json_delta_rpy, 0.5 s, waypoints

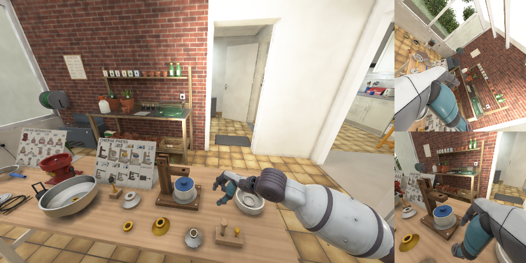R 626 -188 169, 7 54 -84, 100 -5 5, 34, tips 21 21 153, 21 95 155, 9 54 93. L 567 490 727, 80 -59 -12, -56 -80 20, 119, tips 21 13 152, 30 -130 154, 6 -130 154. Base. Camera 217 -17 674, 90 -17 -40, -18 -98 0

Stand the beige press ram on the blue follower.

{"right": {"position": {"x": -56.7, "y": -29.6, "z": -10.4}, "rotation": {"roll": -9.8, "pitch": 3.0, "yaw": 19.5}, "grip": 0.29, "thumb": {"thumb_x": 0.2, "thumb_y": -0.5, "thumb_z": 0.0}, "index": {"index_x": -0.5, "index_y": 0.2, "index_z": -0.1}, "middle": {"middle_x": 0.0, "middle_y": 0.1, "middle_z": 0.2}}, "left": {"position": {"x": 0.1, "y": 0.1, "z": 0.0}}}
